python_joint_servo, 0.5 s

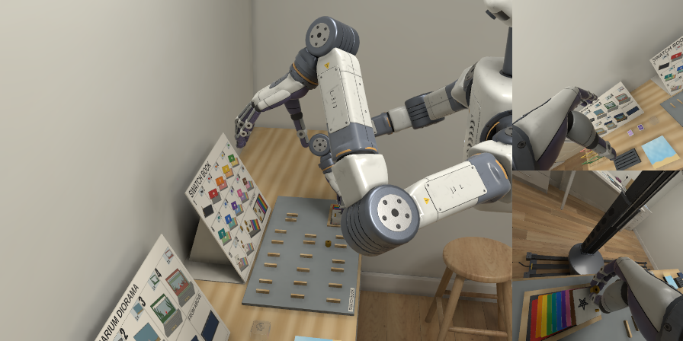R joints 33 54 -51 71 91 -97 -136, 403 -402 52, 0 0 -100, -80 60 0, 10, tips 15 34 124, 24 59 125, 6 59 125, -9 40 63, -21 39 56. L joints 81 45 -36 111 65 -115 45, 519 247 548, 0 0 -100, -100 0 0, 96, tips 15 12 123, 21 -106 124, 4 -106 125, -13 -107 122, -28 -104 102. Torso joints 831. Base. Camera 329 1364 1015, 18 -89 -42, -98 -19 -2
right.servo_j([0.582, 0.937, -0.890, 1.241, 1.584, -1.693, -2.367])
right.gripper.move(0.010)
right.move_thumb(0.015, 0.034, 0.124)
right.move_index(0.024, 0.059, 0.125)
right.move_middle(0.006, 0.059, 0.125)
right.move_ring(-0.009, 0.040, 0.063)
right.move_little(-0.021, 0.039, 0.056)
left.servo_j([1.414, 0.792, -0.632, 1.943, 1.141, -2.009, 0.794])
left.gripper.move(0.096)
left.move_thumb(0.015, 0.012, 0.123)
left.move_index(0.021, -0.106, 0.124)
left.move_middle(0.004, -0.106, 0.125)
left.move_ring(-0.013, -0.107, 0.122)
left.move_little(-0.028, -0.104, 0.102)
torso.move(0.831)
base.move(0.000, 0.000, 0.000)

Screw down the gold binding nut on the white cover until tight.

right.servo_j([0.218, 1.123, -0.630, 1.427, 1.863, -1.122, -1.677])
right.gripper.move(0.000)
right.move_thumb(0.016, 0.044, 0.121)
right.move_index(0.023, 0.052, 0.123)
right.move_middle(0.006, 0.054, 0.123)
right.move_ring(-0.010, 0.040, 0.057)
right.move_little(-0.021, 0.040, 0.052)
left.servo_j([1.414, 0.792, -0.632, 1.942, 1.141, -2.008, 0.793])
